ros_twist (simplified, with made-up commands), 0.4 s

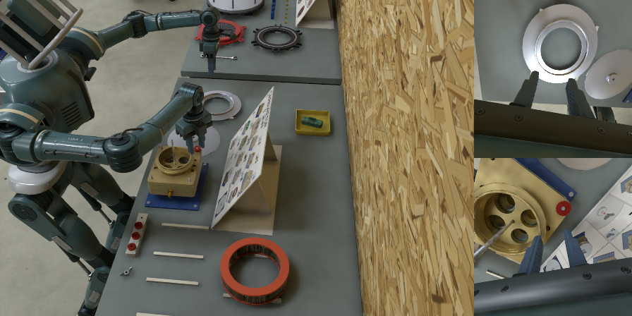R 480 15 974, 1 0 -100, 67 75 0, 33. L 456 472 972, 0 -18 -98, 2 -98 18, 43. Base. Camera 769 -1126 2019, -10 72 -68, 99 12 -1

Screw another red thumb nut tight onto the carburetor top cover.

right_twist: {linear: {x: 0.014, y: -0.112, z: 0.020}, angular: {x: 0.01, y: 0.00, z: 0.70}}
right_gripper: {position: 0.033}
left_twist: {linear: {x: 0.000, y: 0.000, z: 0.000}, angular: {x: 0.00, y: 0.00, z: 0.00}}
left_gripper: {position: 0.043}
cmd_vel: {linear: {x: 0.000, y: 0.000}, angular: {z: 0.000}}
